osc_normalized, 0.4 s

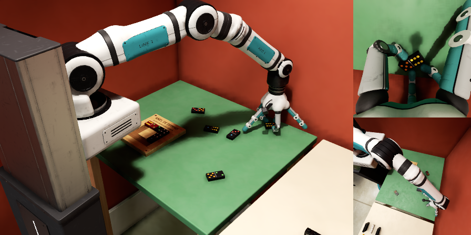R 697 -267 765, 0 0 -100, 77 64 0, 39, tips 0 -27 132, 113 -36 129, 16 23 132, -16 22 133, -113 -37 129. Base. Camera -406 -719 1535, 65 55 -53, 63 -78 -3

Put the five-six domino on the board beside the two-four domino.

[0.002, 0.003, -0.033, 0.000, 0.000, 0.000, 0.50, 0.000, 0.000, 0.000, 0.000, 0.000, 0.000, 0.000, 0.000, 0.000, 0.000, 0.000, 0.000, 0.000, 0.000, 0.000, 0.000, 0.000, 0.000]
